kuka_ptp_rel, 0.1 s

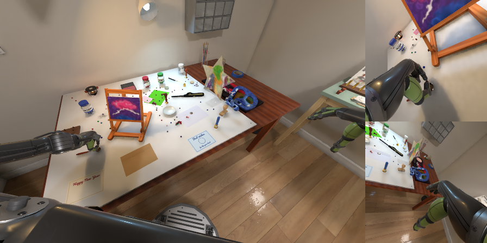R joints 6 64 27 120 72 -84 8, 420 -405 268, 18 2 -98, 97 18 18, 96, tips 15 -12 123, 21 106 124, 4 106 125, -13 107 122, -28 104 102. L joints 32 98 -72 113 29 -34 84, 351 513 26, 0 1 -100, -90 -44 0, 0, tips 18 -35 107, 19 -55 108, 7 -44 65, -10 -42 58, -22 -41 53. Torso joints 387. Base. Head 10 48. Camera 98 14 592, 66 12 -74, 17 -98 0

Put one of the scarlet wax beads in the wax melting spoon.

L: PTP_REL {A1 -0.17, A2 0.01, A3 -0.72, A4 0.03, A5 -1.43, A6 0.36, A7 1.34}
